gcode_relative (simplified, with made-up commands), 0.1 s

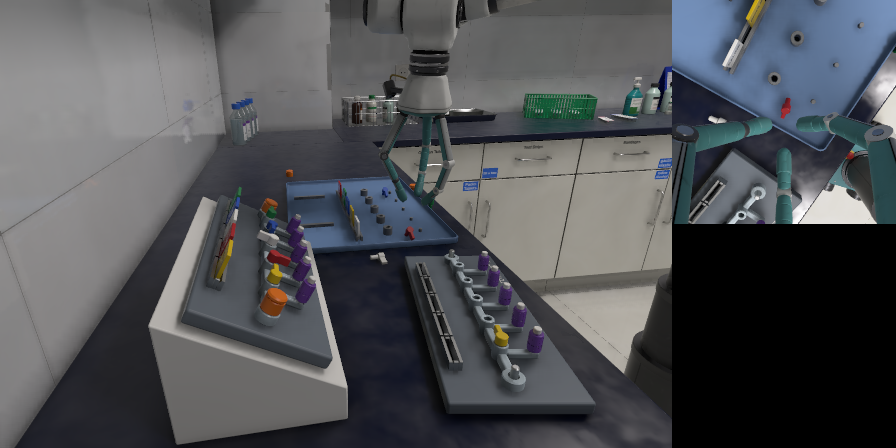R 478 -225 95, 0 -9 -100, -98 18 -2, 30, tips 0 -21 200, 18 11 199, -19 11 199. Base. Camera 827 387 326, -29 -88 -38, -95 32 -2

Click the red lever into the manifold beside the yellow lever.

G91 G1 X-0.4 Y3.9 Z-3.6 A-5.0 B1.7 C5.6 S16.5
